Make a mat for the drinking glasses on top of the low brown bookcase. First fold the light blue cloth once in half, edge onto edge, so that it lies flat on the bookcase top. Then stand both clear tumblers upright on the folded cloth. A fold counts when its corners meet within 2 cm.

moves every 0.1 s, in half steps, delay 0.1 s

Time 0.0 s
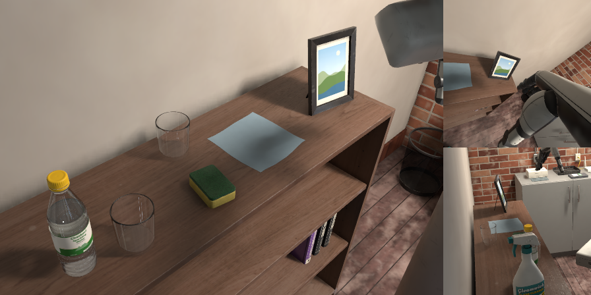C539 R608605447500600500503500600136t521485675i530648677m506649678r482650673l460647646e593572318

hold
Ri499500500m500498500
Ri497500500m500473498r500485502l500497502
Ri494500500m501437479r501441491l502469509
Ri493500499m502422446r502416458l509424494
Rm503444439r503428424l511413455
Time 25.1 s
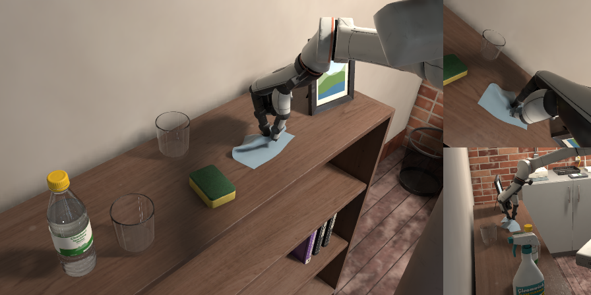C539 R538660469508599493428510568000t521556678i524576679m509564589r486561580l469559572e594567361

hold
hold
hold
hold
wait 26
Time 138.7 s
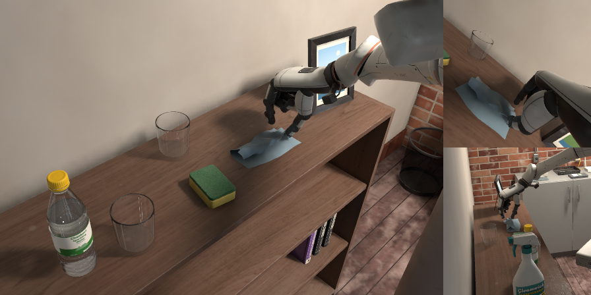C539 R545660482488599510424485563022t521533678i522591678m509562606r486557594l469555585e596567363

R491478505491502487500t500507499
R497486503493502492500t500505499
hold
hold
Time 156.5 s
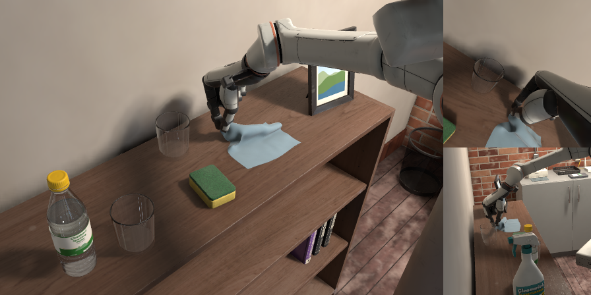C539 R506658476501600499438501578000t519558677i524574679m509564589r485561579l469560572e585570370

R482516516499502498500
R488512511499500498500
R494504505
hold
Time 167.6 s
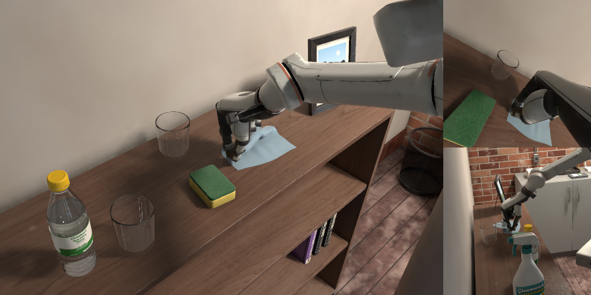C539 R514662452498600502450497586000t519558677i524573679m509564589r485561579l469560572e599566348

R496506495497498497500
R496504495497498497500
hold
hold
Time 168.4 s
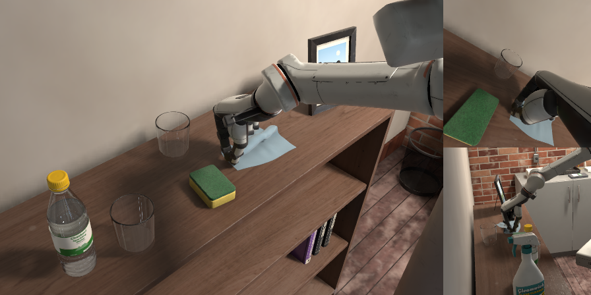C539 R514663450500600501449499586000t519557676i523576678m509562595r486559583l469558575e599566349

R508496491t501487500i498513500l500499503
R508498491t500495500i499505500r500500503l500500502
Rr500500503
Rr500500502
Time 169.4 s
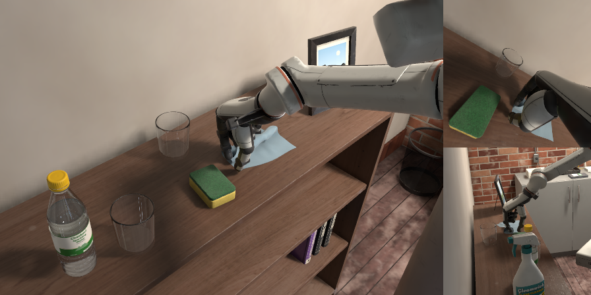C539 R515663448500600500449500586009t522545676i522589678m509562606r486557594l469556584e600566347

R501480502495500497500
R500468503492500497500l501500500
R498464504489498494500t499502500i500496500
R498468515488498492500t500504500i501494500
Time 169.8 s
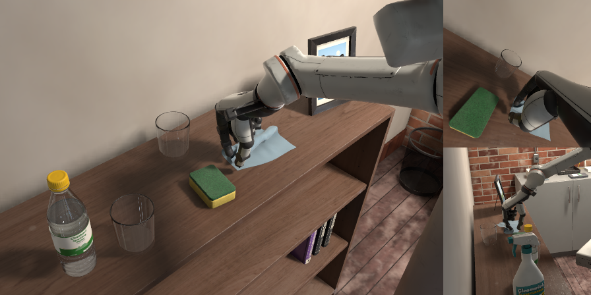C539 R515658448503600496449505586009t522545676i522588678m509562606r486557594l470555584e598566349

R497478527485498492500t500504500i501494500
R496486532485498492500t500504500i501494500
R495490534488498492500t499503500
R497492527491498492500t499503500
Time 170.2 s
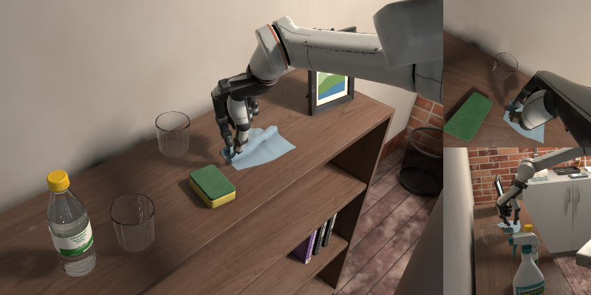C539 R514654454509598485448518584001t522550676i523581679m509562606r486557594l470555584e591567359

R499494520493498495500t500504500
R501496510t500501500i500497499
R503498503t501505498i501492497m500500497r500500498l500500498
Rt501500500i500499500m500500499r501500500l500500501
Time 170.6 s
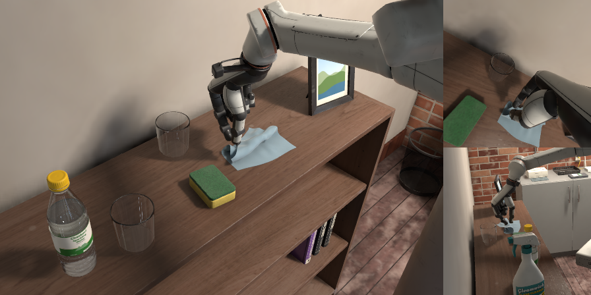C539 R514653457512597481448523582000t521553676i523578678m509562606r486557594l470555584e588568363

R502498499500500500500t501505499i501496499m500500498r500500499l500500499
Rt500509498i501493498m500500496r500500496l501501497
Rt501513496i502487495
R503498497500502500500t499498501i499504501m500500503r500500502l500500502
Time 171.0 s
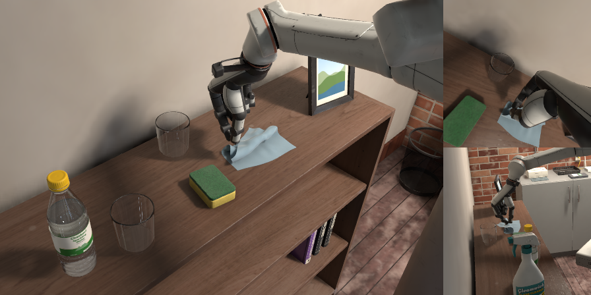C539 R514653457512597481448523582000t522557675i524574677m509562602r486557591l470556582e588568363

R503500500497506500500m500500503r500500503l500500503
R504500502495510497500t499497501i499505501m500500503r500500503
R507502505490514495500m500500501r500500501l500500501
R507504508488520495500t500499500
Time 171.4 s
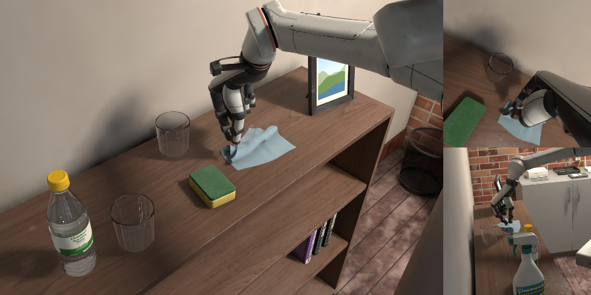C539 R514653458513596477453526584000t521555676i523578678m509562604r486557593l470556584e586569365

R508506509486524493500
R507508508486524493500l501500500
R504510505489518494500
R503512503493510495500
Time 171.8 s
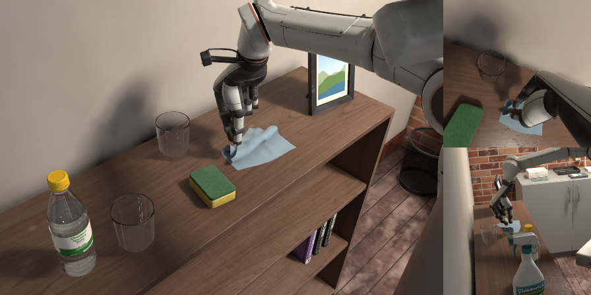C539 R515655459511593465469537588000t521554676i523579678m509562605r486557594l470556585e582571371

R497514503502500499500
R494514502507494502500
R492514499510490505500
R492514499512488505500
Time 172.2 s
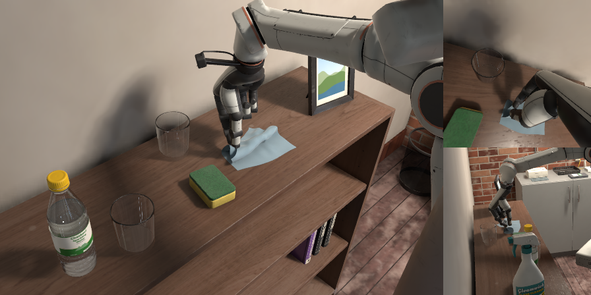C539 R514658460512593466469536588000t521554676i523579678m509562605r486557594l470556584e582571371

R494510500515484505500
R499508498515482508500
R500504497512486508500t501504499i501496499m500500499r500500499l500500499
R502500499510490505500t501508498i501492498m500500496r500500496l500500496
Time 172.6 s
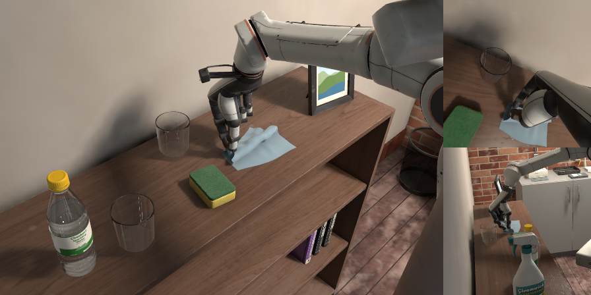C539 R512661461511597477457526587000t521554676i523579678m509562605r486557594l470556584e585569367

R502500499t501509497i501491497m500499495l501500496
Ri501494498m500500495r500500496l501501496
Rt501504499i501496499m500500495r500500496l501501496
Rt500503499i500497499m500500496r500500496
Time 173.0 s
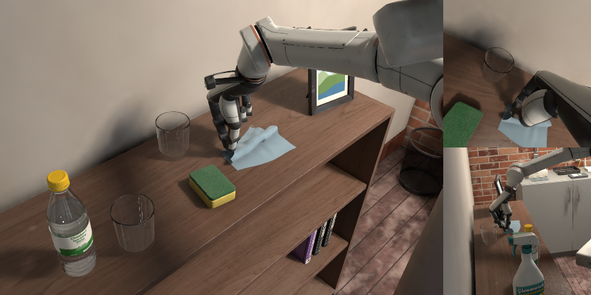C539 R512662461511597480454522586000t522558675i524575677m509561600r486557589l470556580e585569366

Rm500500496r500501496l500501497
R500500500501498502500t500502499i500498499m500500496r500501496l500501497
R497502500503494503500t500501500i500499500m500501497
R496502501504494505500r499502499l500500499
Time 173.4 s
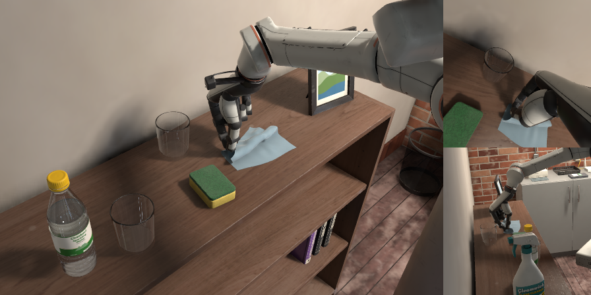C539 R512662461511598481454522586000t522557675i523575677m509562595r486558585l470558576e585569366

R495502504505496503500t500502500m500501500l500500501
R495500504504496502500
R496502501503496503500t500501500i500499500m500500502r500500501l501500502
R498502501503498503500i500500499m500500503r500499502l501499502
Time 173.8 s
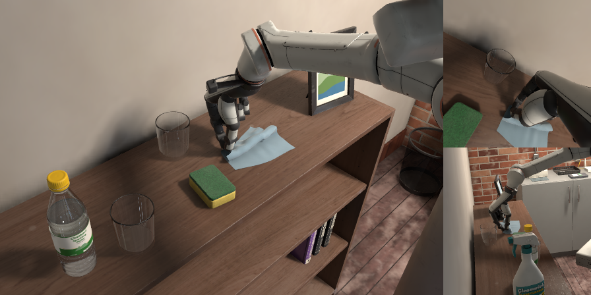C539 R510663462509598484449518584000t521557676i523576678m509563594r486559584l469558576e586569366

R503502500i500501500m500499504r500499503l501499503
R502502499m500499504r500499504l500499503
R502504499t500499500m500499504r500499504l500499503
R502504499t500499500m500500504l500499503
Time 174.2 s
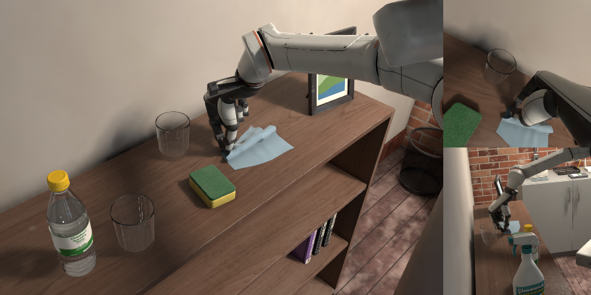C539 R510663462509599485449517584000t521557676i523577678m509562599r486558588l470556579e586569366

R503504497r500500502
R503504497m499500502r500500502
R502502499l501500501
R502498499m500500502l501500501
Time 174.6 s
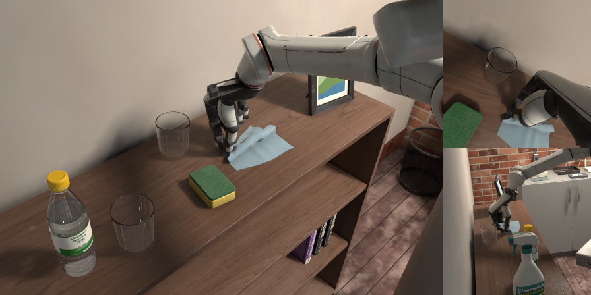C539 R510664462508599485449517584000t521556676i523576678m509561602r486557591l469556582e586569366

Rr500500501
hold
Rl500500501
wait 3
R502502499
R503504497
R502506496
R502506496502498499500i500501501
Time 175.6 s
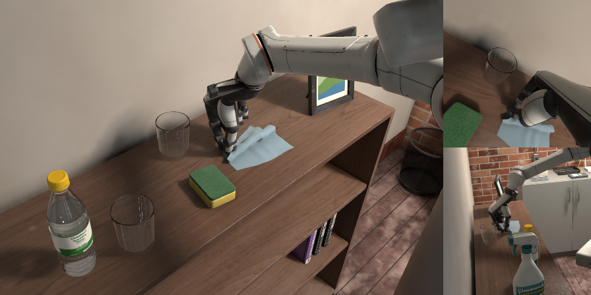C539 R510664462508599485449517584000t521556676i523576678m509562604r486557592l470555584e586569366

R505504493503498500500t500499501i499503501m500500501r500500501
R506504492503496503500t500496501i499506501l500500501
R508504493503496503500t500495500i499507500m500500502r500500502
R508504493501496502500t500497500
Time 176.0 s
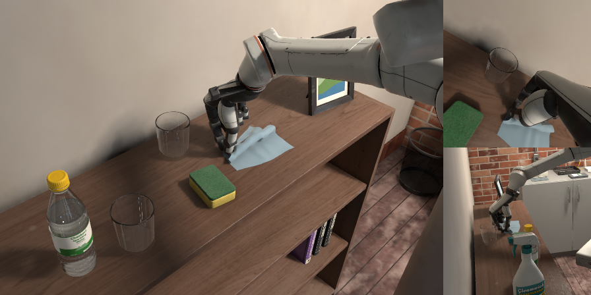C539 R510664462508599488447514584000t521554677i523577678m509562604r486557593l470555584e587569365

R508502491501496502500t500495500i499509501
R509500492504494502500i499508501l501500500
R509500492504494502500t500494500i498511501
R508500493501494502500t500497500
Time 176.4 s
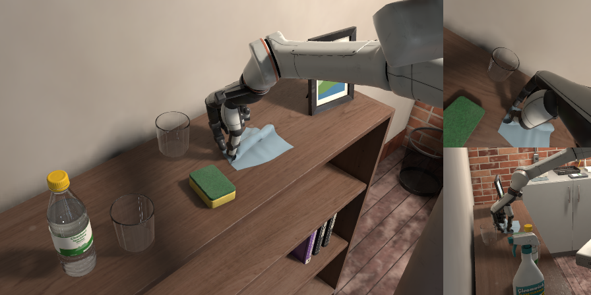C539 R511664461507599491443511582003t521548677i523584677m509562606r486557594l470555585e589568362

R508500493501494502500t500495500i498511501
R506502495i499509501
R508502493501496502500t501495500i499511501
R509502495501494502500t500496500
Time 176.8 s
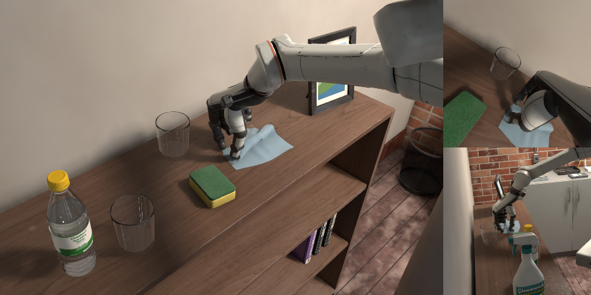C539 R512664460506600493441509580012t521543677i521592678m509562606r486557594l470555585e590567360

R509502495501494502500t500495500i499511500
R507502496500494500500t500496500i499509500
R506502495500496500500t500495500i499509500
R508502493t500495500i499508500
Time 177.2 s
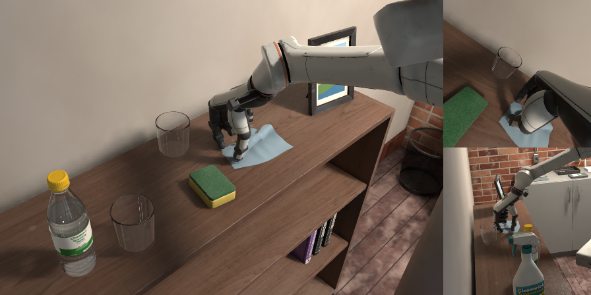C539 R513664459505600494437508577021t521539677i521600678m509562606r486557594l470555585e591567359

R508502493t500495500
R508504493500500500500t500494500i500507500
R507502496501500502500
R507502496t500495500i500506500
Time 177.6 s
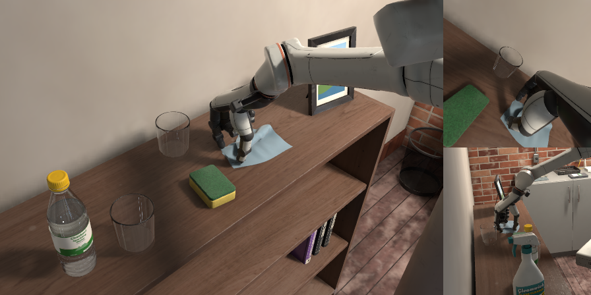C539 R514664458504600495437507577031t521532677i521607677m509562606r486557594l470555585e592567357

R506504495i500503500
R506504495i501501501
Ri501499501
Ri501497501
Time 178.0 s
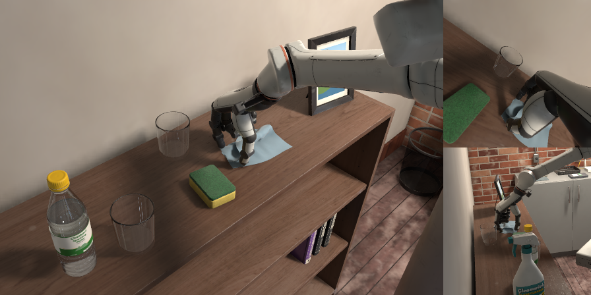C539 R515664457504600496437506577037t521528677i521611678m509562606r486557594l470555585e593567357

R503504497i500496500
Ri500495500
hold
Ri500495500
Ri501496500
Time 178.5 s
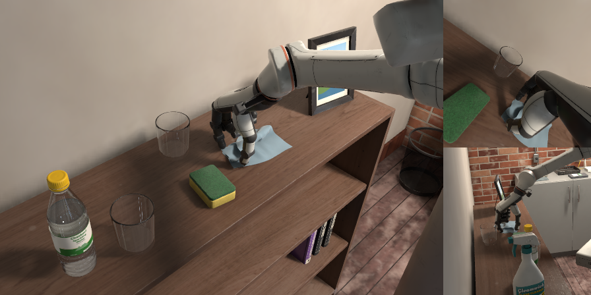C539 R515664457504600496437506577035t521528677i521607678m509562606r486557594l470555585e593567357

R502496499500500500500
R503488497
R503476497499498498500t501504500i500496500
R503460500499496498500t500505500i499495500
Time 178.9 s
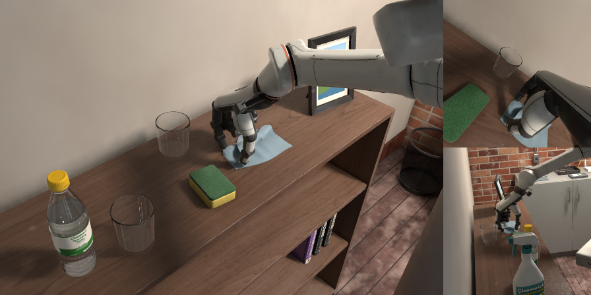C539 R515663457504600496437506577033t521528677i522604678m509562606r486557594l470555585e593567356

R502456506497492497500t500505500i499495500
R503468513496480493500t500504500i500494500
R503480519494470490500t500504500i500495500
R506488522494466490500t500504500
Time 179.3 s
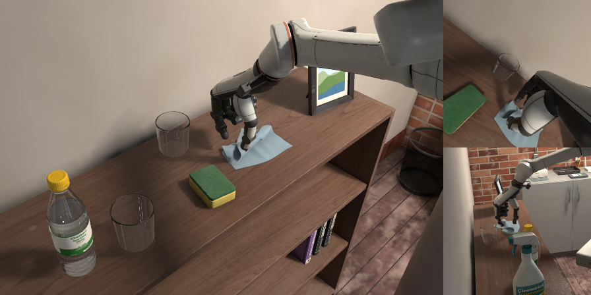C539 R515655459510599494427511567023t521534677i522596678m509561606r486557594l470555585e592567360

R506490522494466490500i500496499m500500499r500500499
R506490522494466490500t500501500i500499500m499500500r500499500
R506490522492466491500t500501500
R506490522492466491500t500501500
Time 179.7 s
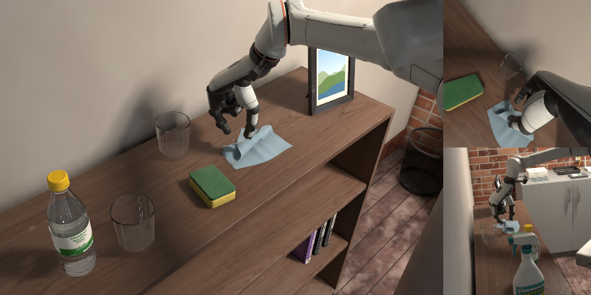C539 R516653464518598493414519548020t521537677i522594678m509561605r486557594l470555584e588569367

R506490522494466490500
R506490519494466490500r500501500
R505492517494468490500
R503494513495476491500
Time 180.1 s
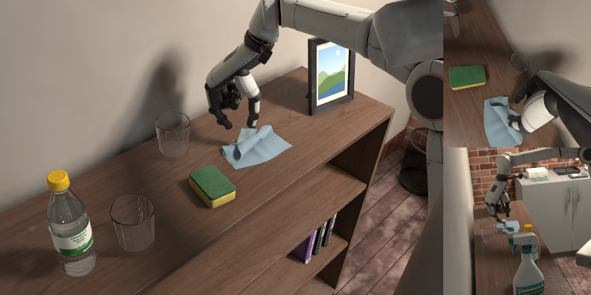C539 R518651469528596495406529520019t522537677i522595678m508561605r486557594l470555584e581574380

R504496507496484495500
R503496503
hold
hold
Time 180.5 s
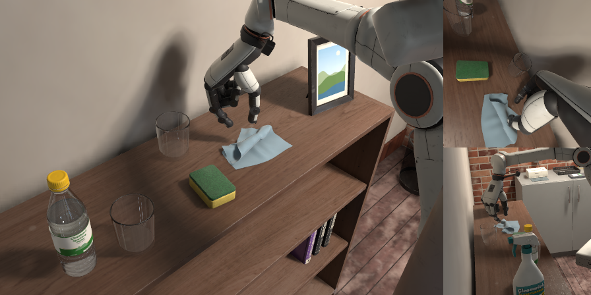C539 R518650471531595495406531512019t522537677i522595678m508561605r486557594l470555584e580576384

R507500502500498503500t500502500i500498500
R512502511501496507500t500506500i501494500
R521504521502494514500
R528506529503492521500t500505500i501494500
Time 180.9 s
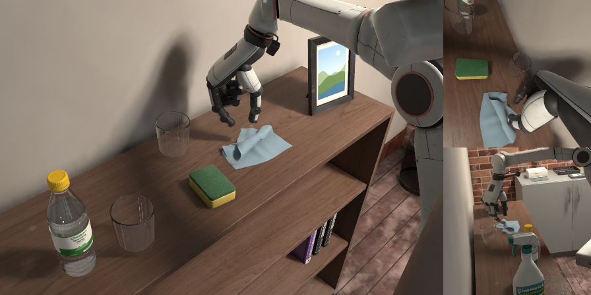C539 R519651472527596496404527510014t522541677i523592679m508561605r486557594l470555584e580576384

R533506535501490526500t500502499i500496499
R534508536501488526500t500507498i501491498m500500497r500500497l500500498
R529514533501490523500t499501500i499500500m499500500r499500500l500500501
R521516524503492519500l500500501
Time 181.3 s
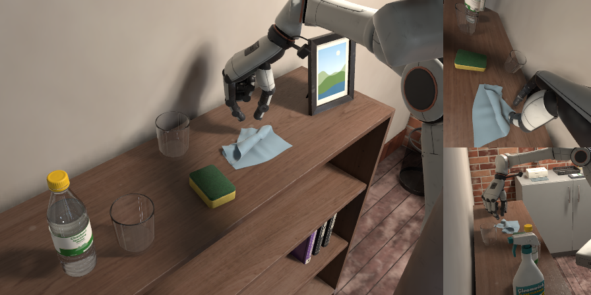C539 R525654481507600499400507501004t522547676i524583677m508561604r486557592l470555583e586577389

R513518512502496511500t500498501i499504501r500500501l500500501
R508516503
R504510499500500500500
Ri500501500
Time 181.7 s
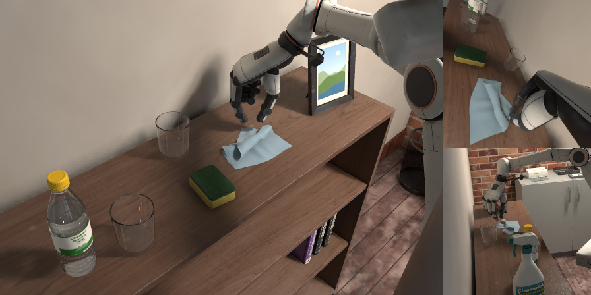C539 R527657483502600500400502500008t521545677i523587678m508561605r486557594l470555585e587578390

hold
Rm499500500
Rt500499500i500501500
R502502496500504503500
R505506493501506504500
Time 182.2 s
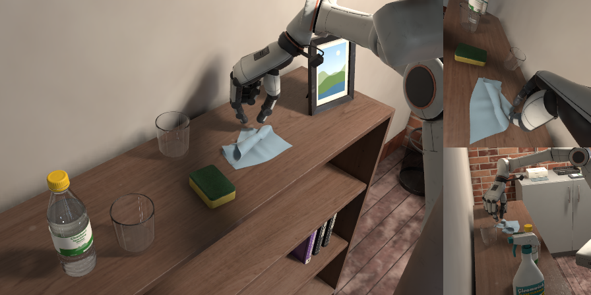C539 R527658483502600500400502501008t521545677i524587678m507562606r486557594l470555585e587578390

R506508495500506503500i501501500
R505508496m499500500
R502510499500500500500
R502510499
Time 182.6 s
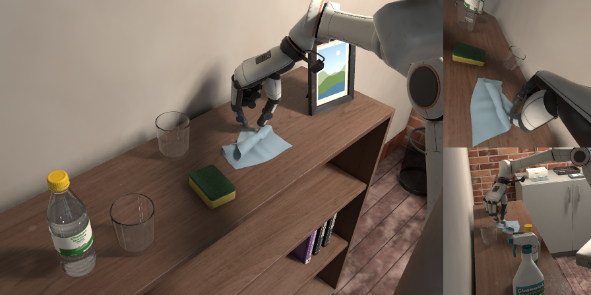C539 R527660483501600500400501503009t521544677i525587678m506562606r486557594l470555585e587577389

R503510497
R503508497
R503504497i499501500m501500500
R502504499
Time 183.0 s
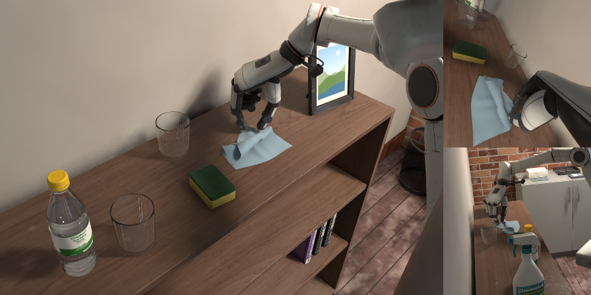C539 R527662483501600500400501503009t521544677i525587678m506562606r486557594l470555585e587577390

R502504499i498501500
R503504497i499501500
R503504497
R503504497i499501500
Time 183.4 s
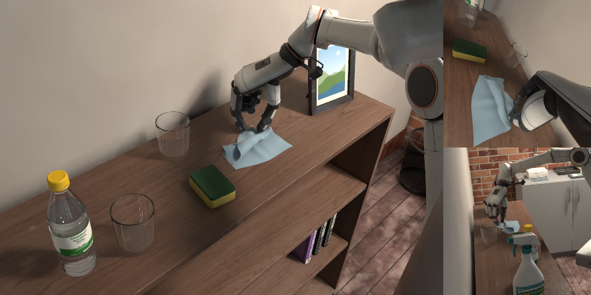C539 R527664483501600500400501503009t521544677i524587678m507562606r486557594l470555585e587577390

R502504499
R502502499i498501500m501500499
R502502496
R502502496
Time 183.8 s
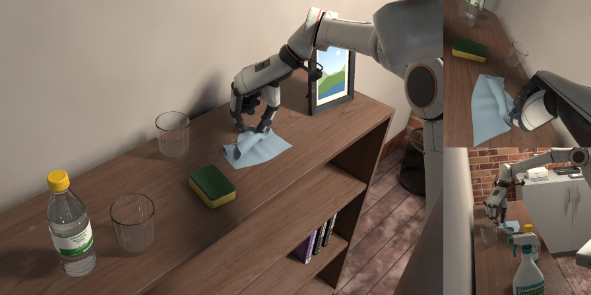C539 R527665483501600500400501503009t521544677i522587678m508562605r486557594l470555585e587578390

R503504497
R502498499i499501501
hold
hold
hold
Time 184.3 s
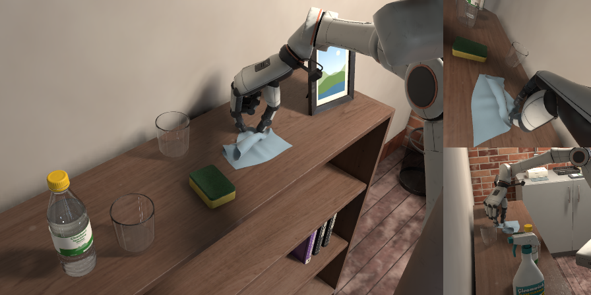C539 R527665483500600500400500503009t521544676i522588678m508562605r486557594l470555585e587578390

Ri499501500
hold
R503500497
R503502497i499502500
R503504497
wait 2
R503504497500500500500
hold
R503506497
hold
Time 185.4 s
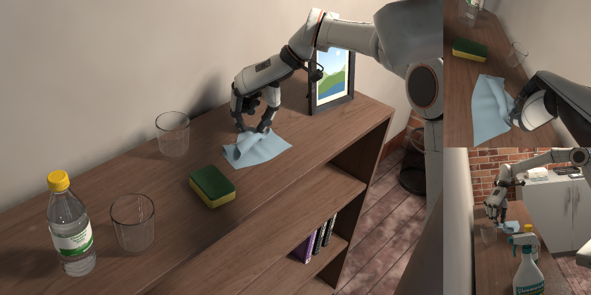C539 R527665483500600500400500503009t521545676i522588678m508562605r486557594l470555585e587577390

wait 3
R503508497t500503499i500498499
R503510497t501510497i502490497m500500497r500500497l501500498
Rt502517495i503483495m500499495r500500496l501501496
Rt502517495i503483495r500500496
R500506497i501490497m500500495r500500496l501501496
R500506497m500500496r500500496l501501497
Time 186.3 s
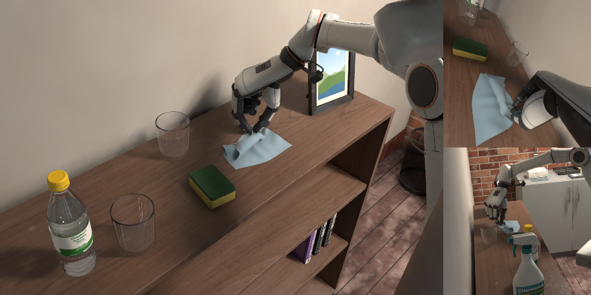C539 R527665483500600500400500503000t522555673i524576675m509561601r486557590l470556581e587578390

R502508499t501510497i501492497m500500496r500500496l501501497
Rt501511497i501491497m500500496r500501496l500501497
R502510499t501510497m500500496r500501496l500501497
Rt501509498i501492498m500500496r500501496l500501497
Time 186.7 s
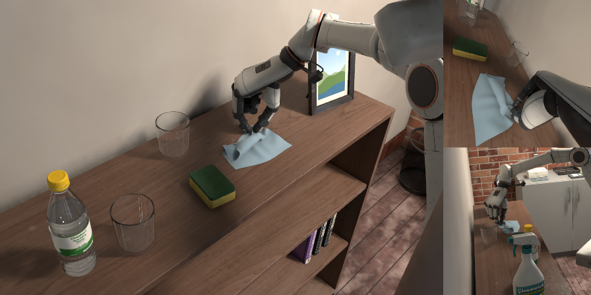C539 R527665483500600500400500503000t522555674i524576675m509562596r486558585l470558577e587578390

Rt501511497i502490497m500500496r499501496l500501497
Rt501512496i502490496m500500496l500501497
R502510499t501512496i502490496m500501497r499502498
Rt501511497i501491497m500501497
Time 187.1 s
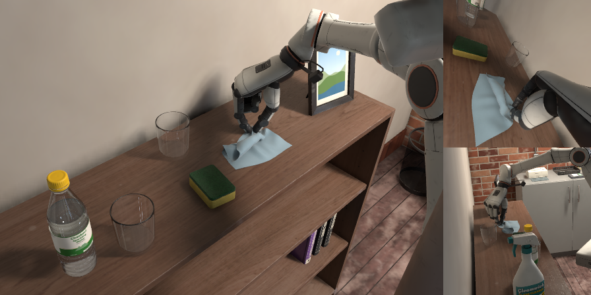C539 R527665483500600500400500503000t522555674i524576675m509562591r486559580l469559573e587578390

Rt501512496i501489496m500501498r500502499
Rt501513496r500502499
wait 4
R502498499
R503496497
